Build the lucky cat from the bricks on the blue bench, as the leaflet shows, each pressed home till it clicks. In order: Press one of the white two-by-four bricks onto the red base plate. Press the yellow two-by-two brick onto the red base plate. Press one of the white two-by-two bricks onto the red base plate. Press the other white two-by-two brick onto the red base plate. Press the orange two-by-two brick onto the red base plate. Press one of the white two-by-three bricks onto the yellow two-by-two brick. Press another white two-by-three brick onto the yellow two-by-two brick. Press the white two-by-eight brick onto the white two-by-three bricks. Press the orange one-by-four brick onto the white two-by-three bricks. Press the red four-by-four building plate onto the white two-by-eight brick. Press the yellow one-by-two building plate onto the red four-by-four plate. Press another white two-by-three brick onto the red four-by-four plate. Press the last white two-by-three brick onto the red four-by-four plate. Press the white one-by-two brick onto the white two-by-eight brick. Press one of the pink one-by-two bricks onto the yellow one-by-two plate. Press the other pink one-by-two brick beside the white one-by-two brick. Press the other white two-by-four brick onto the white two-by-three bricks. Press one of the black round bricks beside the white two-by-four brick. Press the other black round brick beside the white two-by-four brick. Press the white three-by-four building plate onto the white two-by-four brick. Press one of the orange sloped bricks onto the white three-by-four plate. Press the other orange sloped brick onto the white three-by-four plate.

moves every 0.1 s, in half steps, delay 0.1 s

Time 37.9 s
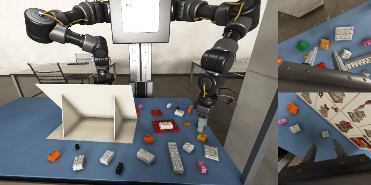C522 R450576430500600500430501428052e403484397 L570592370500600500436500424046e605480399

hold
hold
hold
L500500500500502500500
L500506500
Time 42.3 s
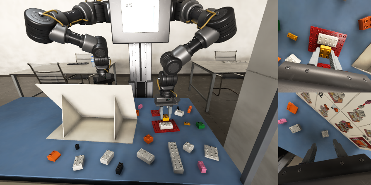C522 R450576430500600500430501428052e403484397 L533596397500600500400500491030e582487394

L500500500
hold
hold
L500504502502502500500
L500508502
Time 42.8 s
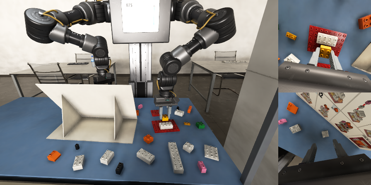C522 R450576430500600500430501428052e403484397 L533596398500600500400500491030e581488394

L500512502
L500510502
L500510502
L500512500
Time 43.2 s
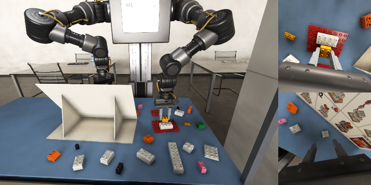C522 R450576430500600500430501428052e403484397 L533598398500600501400500492030e580490395

L500512500
L500512500
L500510500
hold
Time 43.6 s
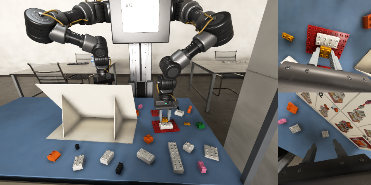C522 R450576430500600500430501428052e403484397 L533601398500600501400500492030e580492396

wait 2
L500500500
L500502500
L500504500
L498506500
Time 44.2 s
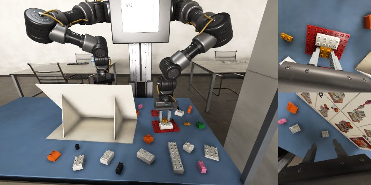C522 R450576430500600500430501428052e403484397 L533602398500600501400500492030e580492396

hold
hold
hold
L500504500
L500510500
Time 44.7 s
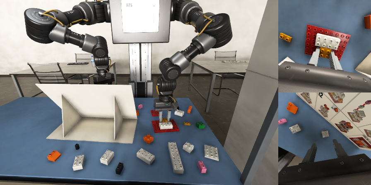C522 R450576430500600500430501428052e403484397 L533602398500600500400500492030e579492396

L500514500
L500516500
L500514500
L500516500
hold
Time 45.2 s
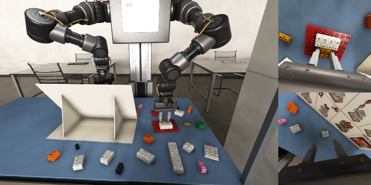C522 R450576430500600500430500428052e403484397 L533603398500600500400500492030e579493396

hold
L500502498500500500500
hold
hold
hold
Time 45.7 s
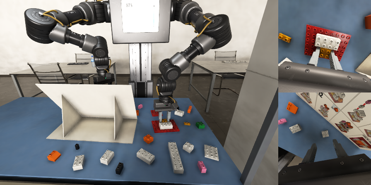C522 R450576430500600500430501428052e403484397 L533603398500600500400500492030e579493396

L500500500
hold
hold
hold
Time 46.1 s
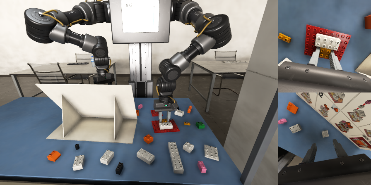C522 R450576430500600500430500428052e403484397 L533603398500600500400500492030e579493396

hold
L500500502500500500516
hold
hold
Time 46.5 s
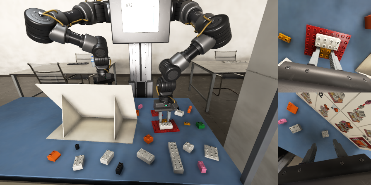C522 R450576430500600500430501428052e403484397 L533603398500600500400500492037e579493396

hold
hold
hold
L500488500502500500500
L500476498502498500500
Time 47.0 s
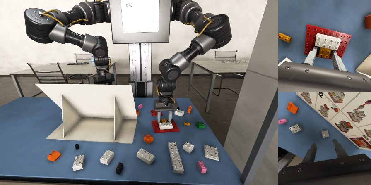C522 R450576430500600500430501428052e403484397 L533603398500600500400500492046e579493396

L506466483500494500500
L515464466500488500500
L523474447500480500500
L528488437500472500500
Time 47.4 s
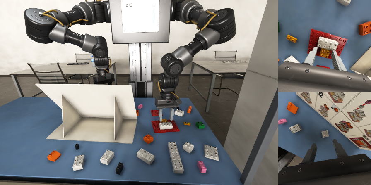C522 R450576430500600500430501428052e403484397 L535596393500600500401500485046e582488395

L531492431500468500500
L533492428500468500500
L531492427500470500500
L531492427500468500500
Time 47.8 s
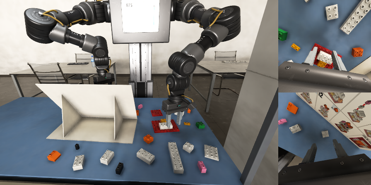C522 R450576430500600500430501428052e403484397 L541594378500600501407500464046e586486395

L529490427500468500500
L531490427500468500500
L529490429498470500500
L530492433498470500500
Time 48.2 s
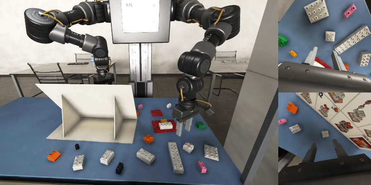C522 R450576430500600500430500428052e403484397 L548592363499600501418500443046e585486394

L525494445500476500500
L516496462500482500500
L508498481
L501498494
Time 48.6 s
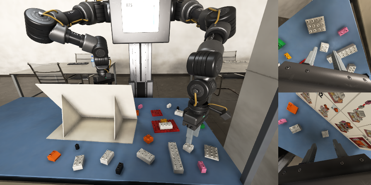C522 R450576430500600500430501428052e403484397 L553591352499600501428500430046e581486394

hold
L500500500
hold
L500510502
L500520502498500498500
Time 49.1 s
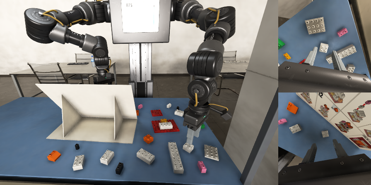C522 R450576430500600500430501428052e403484397 L553591352499600501428500430046e580487394

L500532502
L500540502
L500542502
L500540502
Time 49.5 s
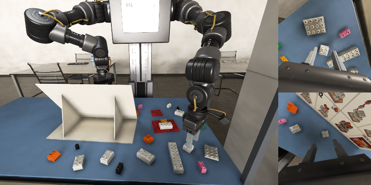C522 R450576430500600500430500428052e403484397 L553597352500600500428500430046e578491395

L502532500
L500524500
L502512500
hold
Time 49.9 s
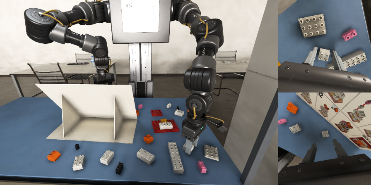C522 R450576430500600500430501428052e403484397 L553604352500600500428500430046e573497397

L500500500
hold
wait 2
L500498500500500498460
L500498500500500500460
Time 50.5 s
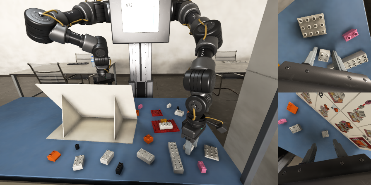C522 R450576430500600500430501428052e403484397 L553605353500600500428500430046e573497397

L500500500500500500460
L502500500500500500460
L500500502500500500469
hold
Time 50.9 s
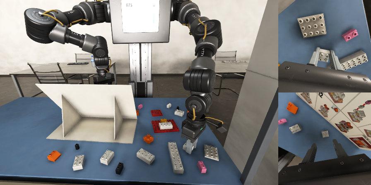C522 R450576430500600500430501428052e403484397 L553605353500600500428500430031e572497397

hold
hold
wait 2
L500480500
L498460502e529460485
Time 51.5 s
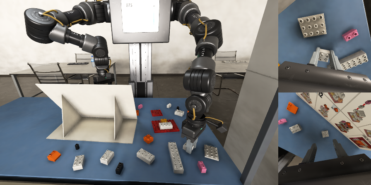C522 R450576430500600500430501428052e403484397 L553605353500600500428500430030e573497397

L496448519500492500500
L492450541500482500500
L491468553500474500500
L492488557502468500500
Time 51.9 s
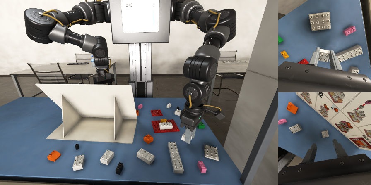C522 R450576430500600500430501428052e403484397 L551594358501600499435500424030e583489395

L490500559502466502500
L490502557500466502500
L490504559500466500500
L488504559502466500500
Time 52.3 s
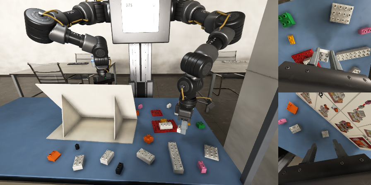C522 R450576430500600500430501428052e403484397 L549594370500600499455499411030e591490397

L488502559502466500500
L488500559500466500500
L490500557500466500500
L490500557500466500500e511514509
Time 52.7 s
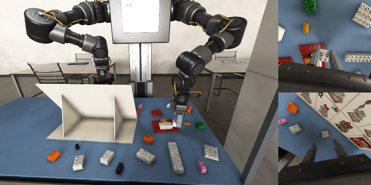C522 R450576430500600500430501428052e403484397 L547594383500600499479500402030e596494400

L490498559500466500500
L490500559502468500500
L491506551502476500500
L491512535500484500500
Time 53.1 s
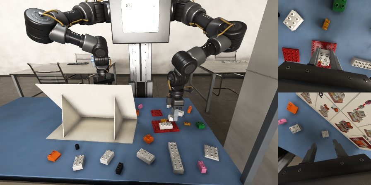C522 R450576430500600500430501428052e403484397 L544594395500600500503500400030e598498402

L496510519
hold
hold
hold
L502504500
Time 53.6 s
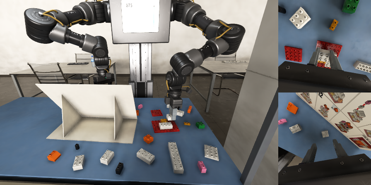C522 R450576430500600500430501428052e403484397 L544596398500600500508500400030e598500404

L504510500500500502500
L502512502
L500512500
L500510500
